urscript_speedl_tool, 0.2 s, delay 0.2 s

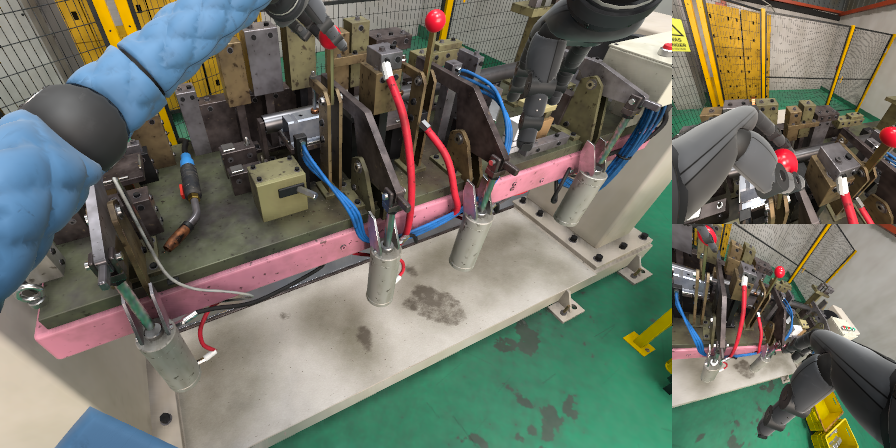R 220 196 388, 0 100 0, 34 0 94, 96, tips 17 -13 122, 29 106 123, 6 107 125, -18 107 121. L -11 207 713, 59 74 33, 41 7 -91, 25, tips 19 -8 123, 24 -49 124, 6 -51 122, -13 -40 59. Camera 554, 0 69 72, 100 0 0

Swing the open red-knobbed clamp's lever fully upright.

speedl(in_tool([0.008, -0.001, -0.001, 0.01, 0.00, 0.00]), a=5) # right
rq_move(0) # right
set_thumb([0.000, 0.000, 0.000]) # right
set_index([0.000, 0.000, 0.000]) # right
set_middle([0.000, 0.000, 0.000]) # right
set_ring([0.000, 0.000, 0.000]) # right
speedl(in_tool([-0.004, 0.047, -0.034, 0.00, 0.00, 0.00]), a=5) # left
rq_move(174) # left
set_thumb([-0.002, 0.010, 0.000]) # left
set_index([0.001, -0.012, 0.003]) # left
set_middle([0.000, -0.011, 0.004]) # left
set_ring([0.000, 0.000, 0.000]) # left
